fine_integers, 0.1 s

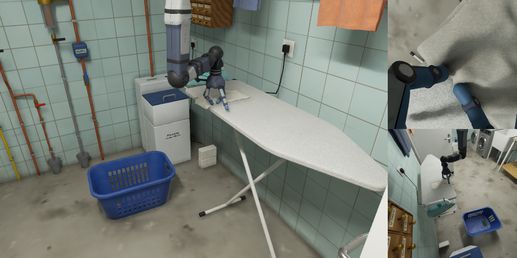R 222 48 894, 0 0 -100, 99 -15 0, 13, tips 0 -17 144, 105 0 137, 0 13 143, -106 0 137. Base. Camera -684 -971 1466, 53 71 -47, 79 -61 -2
22155,4787,89415,23851,20414,52,1318,0,-1658,14410,10549,-12,13687,-5,1260,14290,-10580,-4,13664,0,0,0

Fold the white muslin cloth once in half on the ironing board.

22129,4820,90016,23800,20370,216,2005,0,-1841,14558,10640,-12,13540,-5,1638,14532,-10681,-4,13562,-1,-10,0
